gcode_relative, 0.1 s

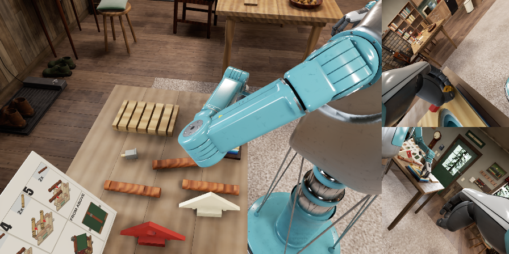R 340 -413 204, 17 30 -94, 47 81 34, 12, tips 16 33 125, 21 60 126, 4 60 125. L 367 117 70, 0 1 -100, -55 83 1, 14, tips 18 -33 123, 23 -62 124, 6 -63 124. Base. Camera -130 717 748, 55 -42 -72, -60 -80 1

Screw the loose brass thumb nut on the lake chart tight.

T1 G91 G1 X0.0 Y0.0 Z0.0 A0.0 B0.0 C0.0 S11.2
T2 G91 G1 X0.1 Y-0.2 Z0.5 A0.0 B0.1 C-10.4 S0.5
T2 M100 (index) -0.3 1.5 -0.6
T2 M100 (middle) 0.3 1.2 -0.2
